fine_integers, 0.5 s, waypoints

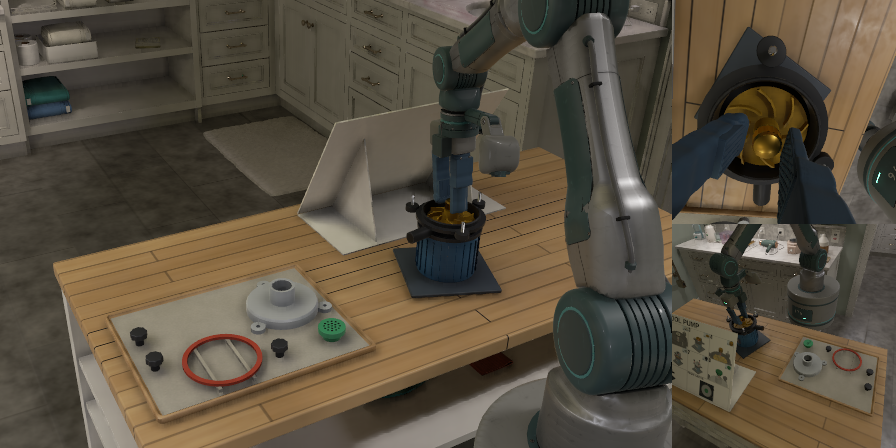R 554 -107 153, -14 0 -99, -99 -4 14, 33. Camera -511 624 805, 80 -37 -48, -41 -91 2
55420,-10704,15287,21926,-21073,-1494,3319

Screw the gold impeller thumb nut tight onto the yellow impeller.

55918,-11497,15193,27429,-12510,-851,1219
